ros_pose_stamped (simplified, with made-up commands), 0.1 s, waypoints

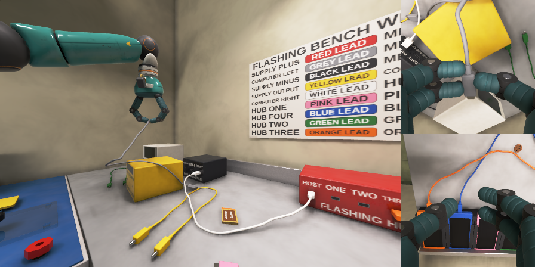R 334 -440 231, 0 0 -100, 26 96 0, 22, tips 0 -20 146, 12 19 147, -12 19 146. L 538 358 224, 11 4 -99, -40 92 -1, 7, tips 0 14 129, 12 -10 130, -12 -11 130. Base. Head 22 0. Camera 183 34 190, 93 37 0, 37 -93 0
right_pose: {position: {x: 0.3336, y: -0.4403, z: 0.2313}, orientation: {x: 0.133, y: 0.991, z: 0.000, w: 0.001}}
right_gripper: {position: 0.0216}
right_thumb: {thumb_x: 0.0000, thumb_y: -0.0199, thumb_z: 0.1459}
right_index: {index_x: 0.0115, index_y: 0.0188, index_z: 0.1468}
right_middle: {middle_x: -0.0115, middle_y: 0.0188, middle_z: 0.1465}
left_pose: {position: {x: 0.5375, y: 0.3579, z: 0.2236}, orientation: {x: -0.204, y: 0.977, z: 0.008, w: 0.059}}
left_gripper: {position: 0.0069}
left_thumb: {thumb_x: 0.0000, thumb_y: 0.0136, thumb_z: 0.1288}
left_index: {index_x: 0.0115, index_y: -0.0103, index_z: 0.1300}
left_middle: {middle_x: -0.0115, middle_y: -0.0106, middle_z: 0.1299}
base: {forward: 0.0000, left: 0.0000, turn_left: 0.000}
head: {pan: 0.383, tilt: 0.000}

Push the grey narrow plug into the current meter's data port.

right_pose: {position: {x: 0.3335, y: -0.4402, z: 0.2313}, orientation: {x: 0.133, y: 0.991, z: -0.001, w: 0.001}}
right_gripper: {position: 0.0217}
right_index: {index_x: 0.0115, index_y: 0.0194, index_z: 0.1470}
right_middle: {middle_x: -0.0115, middle_y: 0.0197, middle_z: 0.1465}
left_pose: {position: {x: 0.4993, y: 0.3352, z: 0.2919}, orientation: {x: -0.109, y: 0.979, z: 0.010, w: 0.172}}
left_gripper: {position: 0.0000}
left_thumb: {thumb_x: 0.0000, thumb_y: 0.0085, thumb_z: 0.1264}
left_index: {index_x: 0.0115, index_y: -0.0062, index_z: 0.1278}
left_middle: {middle_x: -0.0115, middle_y: -0.0065, middle_z: 0.1278}
base: {forward: 0.0005, left: -0.0002, turn_left: 0.000}
head: {pan: 0.381, tilt: 0.000}
